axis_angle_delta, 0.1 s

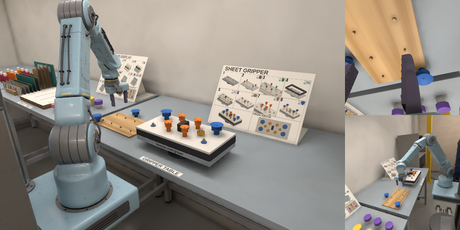R 437 328 987, 0 1 -100, -100 9 0, 58. Base. Camera -243 -644 1370, 69 62 -37, 66 -75 -4

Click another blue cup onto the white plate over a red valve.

position: -1.4 5.2 -1.4; rotation: 0.00 0.00 1.00 8.0
base: 0.0 0.0 0.0
